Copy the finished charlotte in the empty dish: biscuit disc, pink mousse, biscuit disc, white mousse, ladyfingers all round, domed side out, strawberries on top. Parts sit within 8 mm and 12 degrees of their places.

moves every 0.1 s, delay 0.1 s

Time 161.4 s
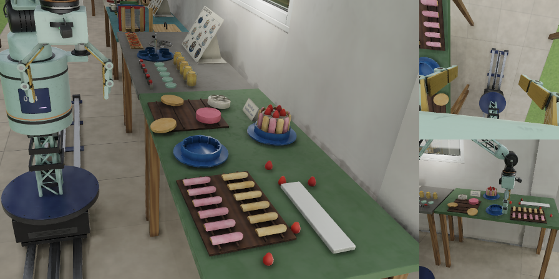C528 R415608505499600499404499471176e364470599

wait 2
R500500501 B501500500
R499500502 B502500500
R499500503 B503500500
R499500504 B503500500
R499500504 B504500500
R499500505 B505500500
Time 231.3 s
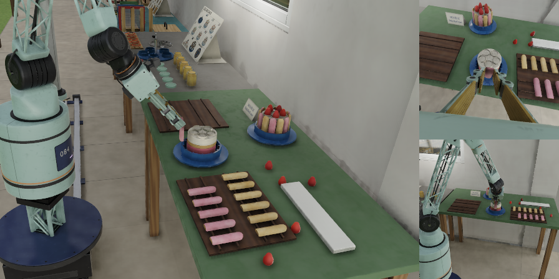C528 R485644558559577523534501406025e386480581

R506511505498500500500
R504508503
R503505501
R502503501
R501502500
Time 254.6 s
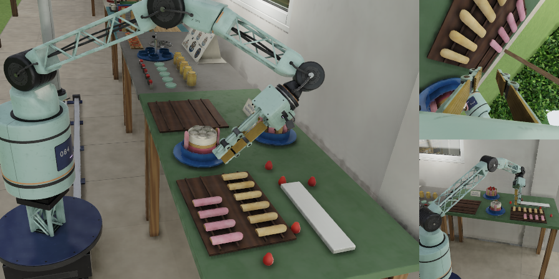C528 R525651517431568476459436435047e477555574

R498505485510488505500
R498505485511489505500
R498505485511489505500
R498506485511489505500
R498507486510489506500
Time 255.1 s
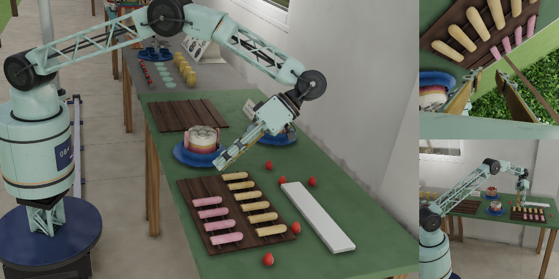C528 R523654508430567476481450415041e477560569

R499507486510489506500
R500507487511488506500
R499507487511489505500
R500507488510489505500
R499506489510489505500
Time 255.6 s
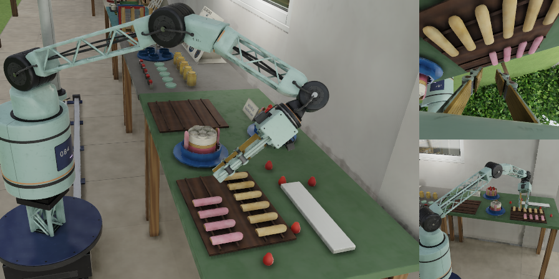C528 R523658501428565476504470405042e479567564

R499507491510490505500
R500507492509492505500
R501506493508492504500
R500506494507493504500
R499506496506494503500
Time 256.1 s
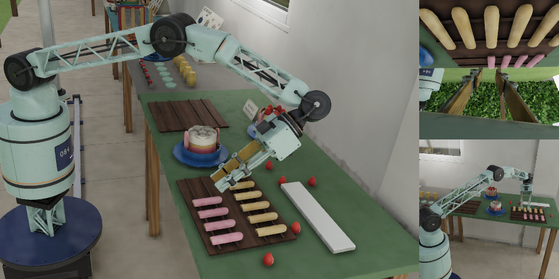C528 R522662496426563475523490403041e480574561

R500508496505494503500
R499510498504496502500
R500515499503497501500
R499514499501498501500
R499511499
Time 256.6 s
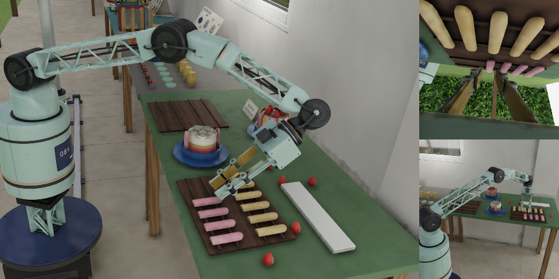C528 R522667495426562475532500405041e482578560

R500508499
R500504499
R500502500
hold
hold
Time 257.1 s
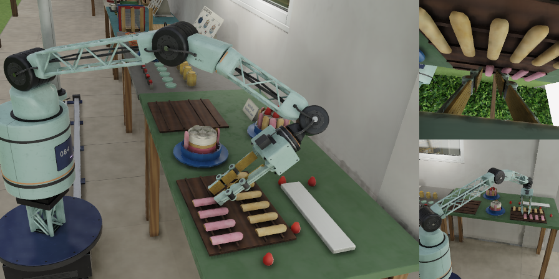C528 R522671495426562474533500406041e482580560

hold
R500502500
R500505499
R501505499
R500503499
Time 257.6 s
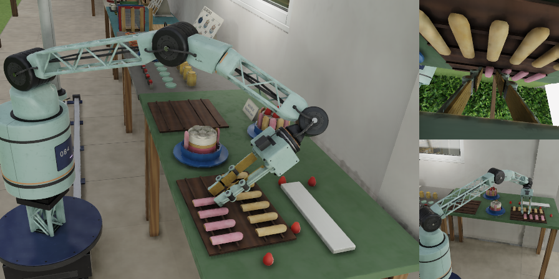C528 R522672494426562474533500406041e482580560

R500501500
R500500500500500500481
hold
hold
hold
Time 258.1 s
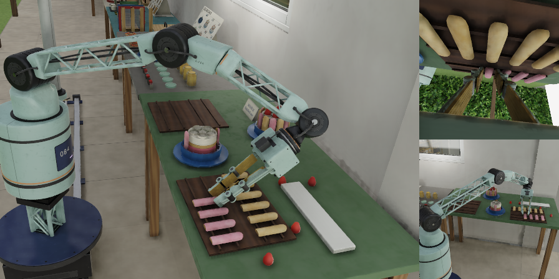C528 R522673494426562474533500406030e483581560

hold
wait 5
R500496500
R499492500
R499485501499500500500
R498480501498500500500
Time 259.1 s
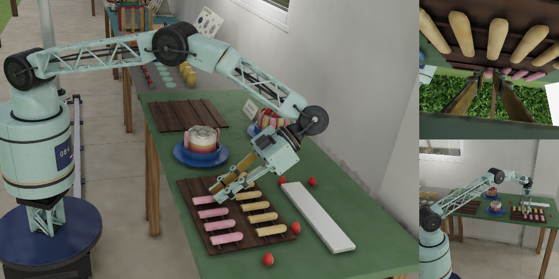C528 R521670494426562474533500406025e482580560

R495481504493500499500
R492484507489500499500
R490485512486499499500
R489485514484498498500
R487485517484497496500
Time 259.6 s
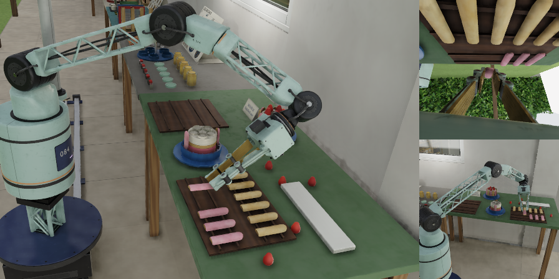C528 R517661498427557462533482408025e479566566

R487486520485497495500
R486486521485497494500
R486487522486496494500
R486488524487495493500
R486490525488495492500
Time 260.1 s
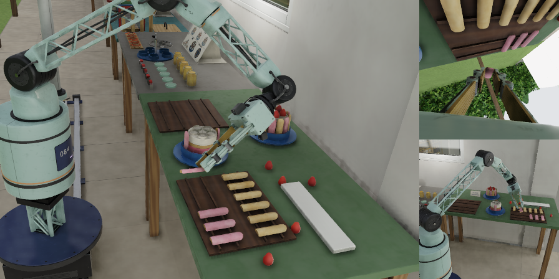C528 R510654508436549440538452421025e473544583

R485490526489495491500
R484490527491494490500
R483490529492494488500
R483491530493493487500
R484492531495493487500
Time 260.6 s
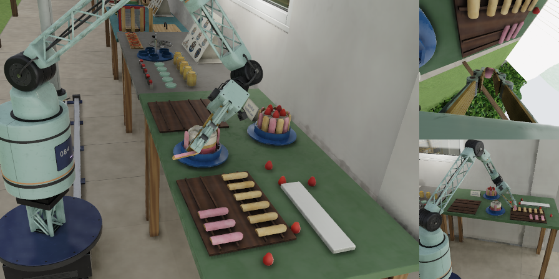C528 R501648522456544422535429439025e462524600

R484492532497494487500
R485493531499495487500
R487494530500495486500
R486495528501495486500
R485495528502494485500
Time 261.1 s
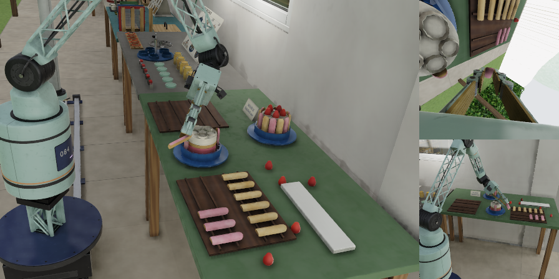C528 R494644539480547414522417450025e446507615

R486495528503495485500
R487494528505496485500
R488495527506496486500
R489496526507497485500
R492497525508498485500
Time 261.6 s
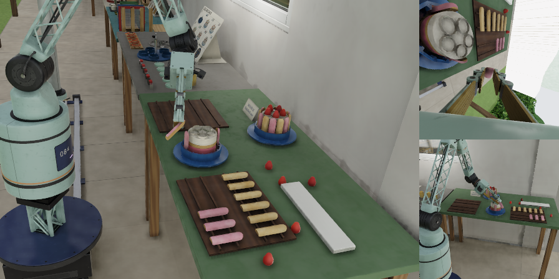C528 R487641555504553415503415447025e427493624

R493497524509498486500
R493498524509498487500
R494499523510499486500
R496499522511500486500
R496499520512500487500
